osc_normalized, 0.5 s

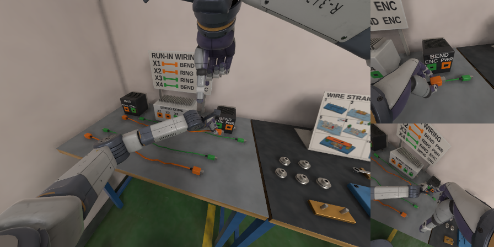R 447 63 381, 0 0 -100, 100 0 0, 72, tips 15 -12 123, 15 106 124, 6 43 74, -10 40 66, -21 39 60. L 687 4 65, 16 -57 -81, -99 -12 -11, 7, tips 15 -32 124, 15 -65 125, 7 -45 63, -10 -42 56, -22 -42 51. Base. Head 16 36. Camera 134 24 496, 78 22 -59, 28 -96 0

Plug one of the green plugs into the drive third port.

[0.000, 0.000, 0.000, 0.000, 0.000, 0.000, -0.49, 0.000, 0.000, 0.000, 0.000, 0.000, 0.000, 0.000, 0.000, 0.000, 0.000, 0.000, 0.000, 0.000, 0.000, 0.000, -0.026, 0.138, 0.154, -0.220, 0.242, 0.182, 1.00, 0.000, 0.000, 0.000, 0.000, 0.000, 0.000, 0.000, 0.000, 0.000, 0.000, 0.000, 0.000, 0.000, 0.000, 0.000, 0.000, 0.000, 0.000, 0.000, 0.000]
